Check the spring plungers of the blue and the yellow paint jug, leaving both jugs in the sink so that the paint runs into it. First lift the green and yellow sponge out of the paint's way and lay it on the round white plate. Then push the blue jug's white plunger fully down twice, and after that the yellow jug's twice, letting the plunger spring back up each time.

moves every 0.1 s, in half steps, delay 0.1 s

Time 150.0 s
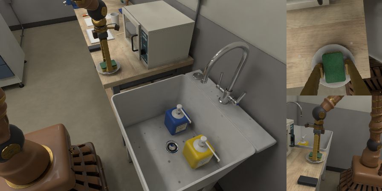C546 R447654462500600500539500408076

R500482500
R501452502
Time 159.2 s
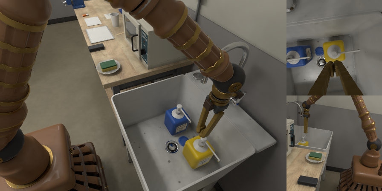C546 R573671352499600500539501408000

R521538505
R510522502
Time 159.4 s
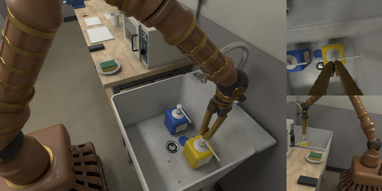C546 R576676352499600500539500408000

R503508501
hold
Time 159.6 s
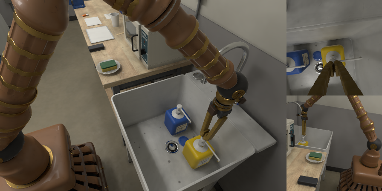C546 R577677352500600500539500408000

hold
R499514503
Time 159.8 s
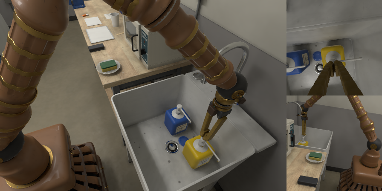C546 R577677352500600500539500408000

R500530504
R500536504
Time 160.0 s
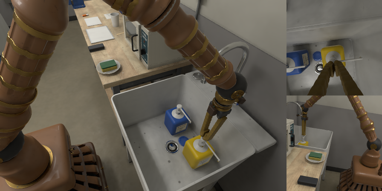C546 R576679353500600500539500408000

R500532500
R500530500
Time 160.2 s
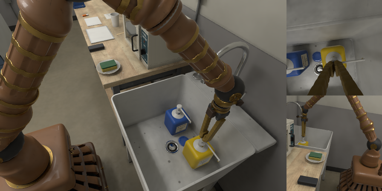C546 R577683353500600500539500408000

R500528500
R499522503
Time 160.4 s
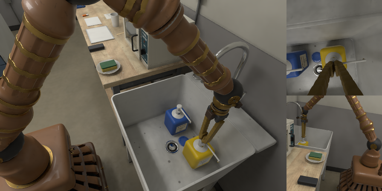C546 R577686353500600500539500408000

R501518502
R501516502
